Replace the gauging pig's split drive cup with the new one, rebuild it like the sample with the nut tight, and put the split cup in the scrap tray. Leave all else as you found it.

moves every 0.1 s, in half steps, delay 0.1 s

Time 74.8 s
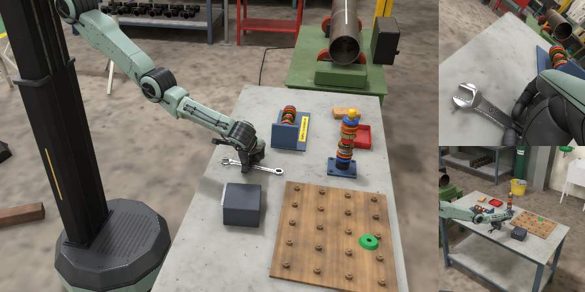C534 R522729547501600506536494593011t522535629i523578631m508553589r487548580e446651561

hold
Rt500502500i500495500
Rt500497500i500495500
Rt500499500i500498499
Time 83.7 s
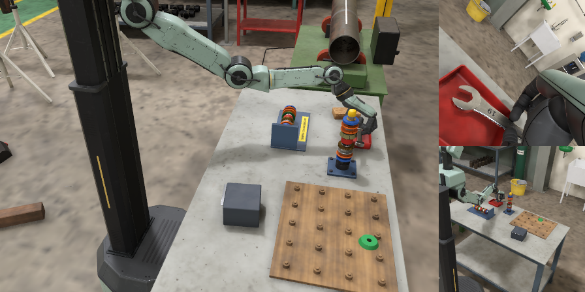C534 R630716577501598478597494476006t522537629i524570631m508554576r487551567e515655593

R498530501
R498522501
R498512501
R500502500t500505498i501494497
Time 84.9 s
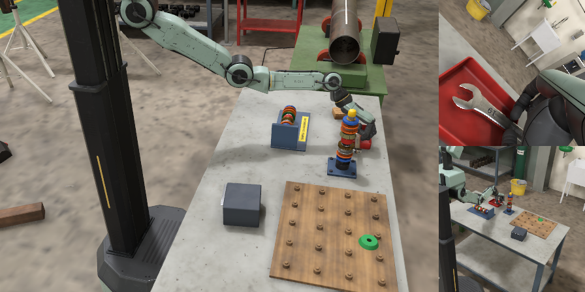C534 R630722577500598478597494475011t522534629i524574631m508554577r487551568e516654593

Rt500497499m500500507r500499507
Rt500501500m500500507r500499506
Rt500502500m500499506r500499506
hold
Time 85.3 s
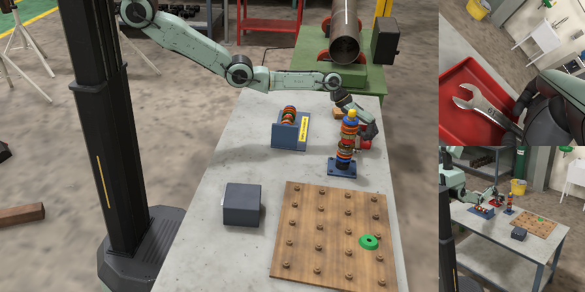C534 R630722577500598478597494475017t522531629i523581630m508553588r487548578e516654593

hold
R500484500
R500466500m500500501
R500458500
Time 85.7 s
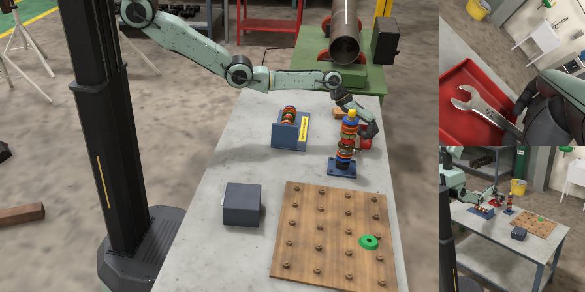C534 R630719577500598478597494475016t522532629i523581630m508553589r487548580e515654593

R498462501
R500478500
hold
hold
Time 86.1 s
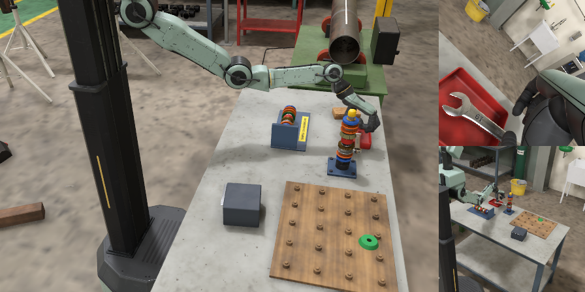C534 R630713577500598478597494475016t522532629i523581630m508553590r487548580e515655593

hold
hold
Rt500497505i499504507m499500505
Rt500485515i500518517m498505525
Rt501472520i501534519m498533551
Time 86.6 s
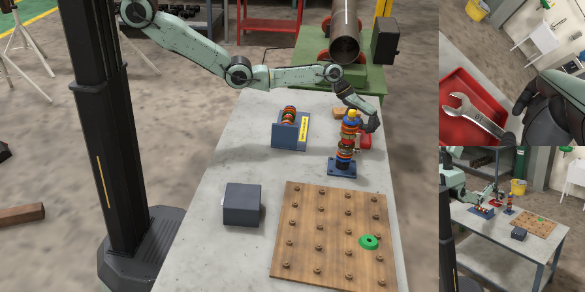C534 R630713577500598478597494475020t522530632i522584635m508552593r487548580e515655593

Rt501466514i504535510m500560551
Rt499470504i507521501m502560531
Rt496483498i507509498m502541509
Rm501520501
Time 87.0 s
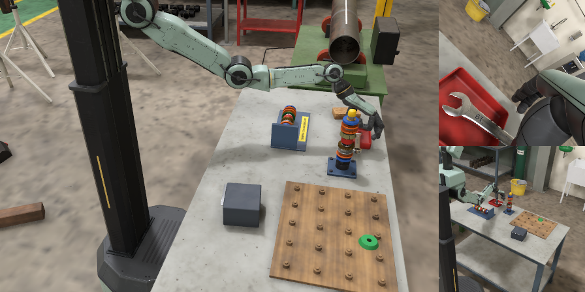C534 R630713577500598478597494475107t522492649i528623650m508613650r487548580e515655593

hold
hold
hold
hold
R497476497t500501501i500499501m500498500
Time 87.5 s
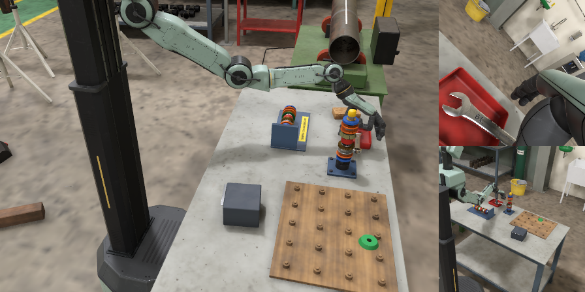C534 R630713577500598478597494475115t519488647i531625649m508626650r487548580e515655593

R495450493502500499500t500506501i500495501
R491436486506500500500i500493501m500495500
R487434481509500501500t500506501i500494501m500495500
R486436479509500501500t500506501i500495500m500492500
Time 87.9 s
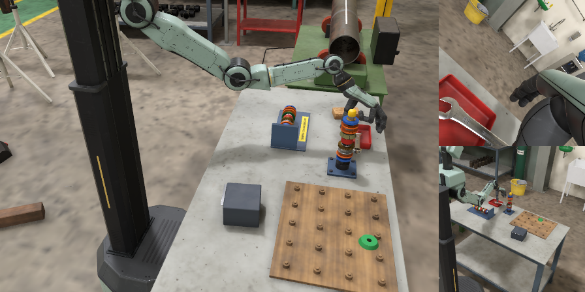C534 R628702575501598481597494475108t519493648i531619650m508622650r487548580e514656592

R489438481508500499500t500507500i500494500m500495500
R489440481508502499500t500509500i500492500m500494500
R487440481509502501500t500504500i500496500m500493500
R485440482509500501500t500504500i500495500m500490500
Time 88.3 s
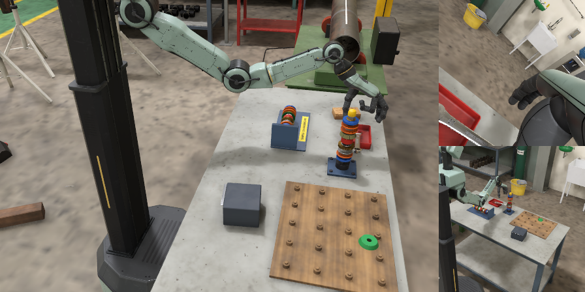C534 R626689571502599487597495474092t519502649i531611650m508614650r487548580e514656588

R486440479507500502500t500506500i500493500m500489500
R488440479507500502500t500509500i500490500m500489500
R488438479508500499500t500511500i500490500m500489500
R484440474508500499500t500510500i500490500m500489500
